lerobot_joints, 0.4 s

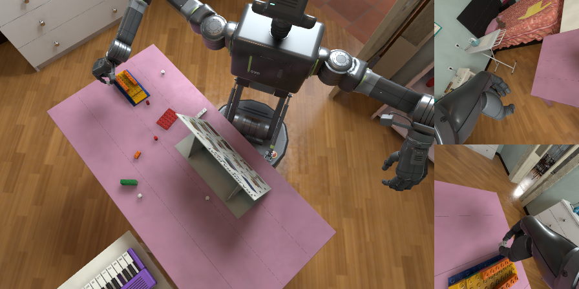R joints 79 119 -95 115 48 -61 88, 232 -653 108, 1 0 -100, 29 -96 1, 4, tips 16 32 125, 16 58 126, 7 45 66, -10 41 58, -21 41 53. L joints 94 80 -39 112 81 -108 39, 389 428 409, 0 0 -100, -97 -25 0, 26, tips 15 -26 124, 21 -67 126, 4 -67 125, -12 -68 122, -28 -70 109. Torso joints 220. Base. Camera 776 15 1223, -35 -10 -93, -33 94 3
{"right_j1.pos": 79.4, "right_j2.pos": 118.7, "right_j3.pos": -95.1, "right_j4.pos": 115.5, "right_j5.pos": 48.1, "right_j6.pos": -60.9, "right_j7.pos": 88.2, "right_grip.pos": 5, "right_thumb_x.pos": 15.8, "right_thumb_y.pos": 32.1, "right_thumb_z.pos": 124.8, "right_index_x.pos": 15.7, "right_index_y.pos": 58.3, "right_index_z.pos": 126.1, "right_middle_x.pos": 6.7, "right_middle_y.pos": 44.6, "right_middle_z.pos": 65.6, "right_ring_x.pos": -10.2, "right_ring_y.pos": 41.4, "right_ring_z.pos": 58.2, "right_little_x.pos": -21.2, "right_little_y.pos": 40.9, "right_little_z.pos": 53.0, "left_j1.pos": 93.9, "left_j2.pos": 79.7, "left_j3.pos": -39.0, "left_j4.pos": 112.0, "left_j5.pos": 81.1, "left_j6.pos": -108.2, "left_j7.pos": 38.8, "left_grip.pos": 27, "left_thumb_x.pos": 15.1, "left_thumb_y.pos": -26.3, "left_thumb_z.pos": 124.4, "left_index_x.pos": 20.9, "left_index_y.pos": -67.0, "left_index_z.pos": 125.6, "left_middle_x.pos": 4.1, "left_middle_y.pos": -67.3, "left_middle_z.pos": 124.9, "left_ring_x.pos": -12.4, "left_ring_y.pos": -68.3, "left_ring_z.pos": 121.6, "left_little_x.pos": -27.6, "left_little_y.pos": -70.2, "left_little_z.pos": 109.1, "t1.pos": 220.1, "forward.pos": 0.0, "left.pos": 0.0, "turn_left.pos": 0.0}

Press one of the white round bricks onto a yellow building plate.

{"right_j1.pos": 78.8, "right_j2.pos": 123.8, "right_j3.pos": -99.3, "right_j4.pos": 117.6, "right_j5.pos": 46.3, "right_j6.pos": -65.4, "right_j7.pos": 100.9, "right_grip.pos": 0, "right_thumb_x.pos": 16.9, "right_thumb_y.pos": 40.2, "right_thumb_z.pos": 122.7, "right_index_x.pos": 16.7, "right_index_y.pos": 50.5, "right_index_z.pos": 123.8, "right_middle_x.pos": 6.7, "right_middle_y.pos": 44.7, "right_middle_z.pos": 65.6, "right_ring_x.pos": -10.5, "right_ring_y.pos": 41.8, "right_ring_z.pos": 57.9, "right_little_x.pos": -20.4, "right_little_y.pos": 40.4, "right_little_z.pos": 53.7, "left_j1.pos": 94.0, "left_j2.pos": 79.6, "left_j3.pos": -39.0, "left_j4.pos": 111.9, "left_j5.pos": 81.0, "left_j6.pos": -108.4, "left_j7.pos": 38.8, "left_grip.pos": 27, "left_thumb_x.pos": 15.1, "left_thumb_y.pos": -26.4, "left_thumb_z.pos": 124.4, "left_index_x.pos": 20.9, "left_index_y.pos": -67.1, "left_index_z.pos": 125.6, "left_middle_x.pos": 4.1, "left_middle_y.pos": -66.8, "left_middle_z.pos": 125.4, "left_ring_x.pos": -12.5, "left_ring_y.pos": -69.0, "left_ring_z.pos": 121.7, "left_little_x.pos": -27.5, "left_little_y.pos": -70.0, "left_little_z.pos": 109.1, "t1.pos": 219.8, "forward.pos": -0.1, "left.pos": -0.1, "turn_left.pos": 0.0}
